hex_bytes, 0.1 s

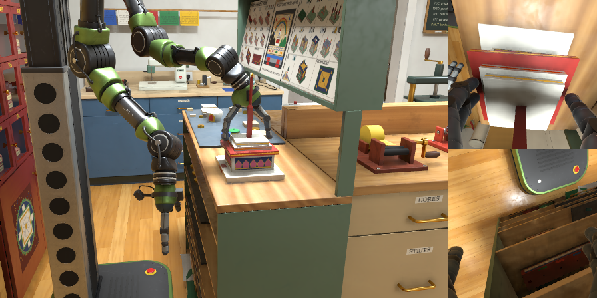R -145 532 961, 4 98 21, 2 -21 98, 126, tips 0 -88 137, 12 87 138, -12 87 138. L 73 312 1147, 3 98 -22, 98 0 18, 119, tips 0 69 145, 12 -67 147, -12 -67 147. Base. Camera 1277, 0 30 95, 100 -1 0

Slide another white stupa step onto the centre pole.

8008008008008008000008008008008008008008008008008937F77AB8008008000DC800800800800800800800800800800800800
